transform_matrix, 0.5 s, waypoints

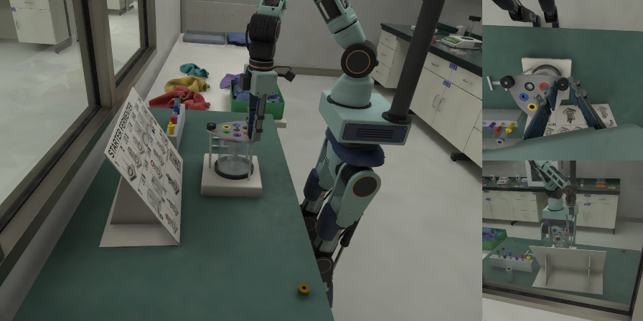R 371 221 209, 0 0 -100, -30 95 0, 27. Base. Camera 478 1139 642, -7 -86 -50, -100 4 8
matrix: -0.955 -0.297 0.000 0.371 -0.297 0.955 0.003 0.221 -0.001 0.003 -1.000 0.209; gripper: 0.027
base: 0.000 0.000 0.000

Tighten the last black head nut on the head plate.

matrix: -0.808 0.589 0.000 0.371 0.589 0.808 0.002 0.220 0.001 0.001 -1.000 0.208; gripper: 0.000
